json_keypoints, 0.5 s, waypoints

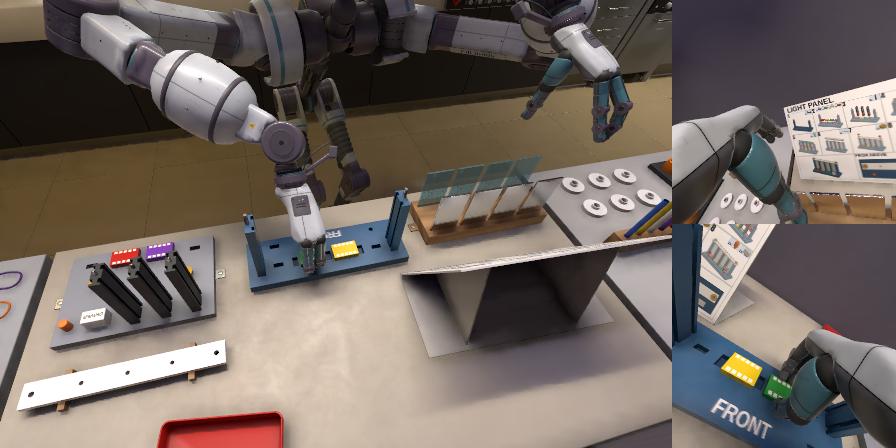R 724 -322 30, 4 0 -100, 98 -18 4, 31, tips 21 30 153, 29 81 154, 6 82 154. L 788 201 282, 23 -8 -97, -95 -24 -20, 119, tips 21 14 152, 30 -130 154, 6 -130 154. Camera 1136 -459 669, -57 27 -78, 40 91 2
{"right": {"points": [719.3, -321.9, 150.3, 698.7, -317.0, 29.5, 748.7, -326.1, 31.3], "thumb": [20.8, 30.0, 153.2], "index": [29.4, 80.7, 154.4], "middle": [6.2, 81.8, 153.9]}, "left": {"points": [760.9, 210.8, 398.8, 722.2, 183.6, 268.4, 854.0, 217.6, 296.2], "thumb": [21.4, 13.5, 151.9], "index": [29.9, -129.6, 153.6], "middle": [5.8, -130.1, 154.5]}}

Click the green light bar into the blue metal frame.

{"right": {"points": [719.8, -321.6, 139.2, 705.7, -317.9, 18.7, 741.3, -324.3, 19.8], "thumb": [23.6, 55.5, 146.3], "index": [29.2, 64.0, 149.4], "middle": [6.6, 73.0, 151.0]}, "left": {"points": [762.9, 210.9, 397.6, 723.9, 183.8, 267.3, 855.8, 217.8, 294.9]}}
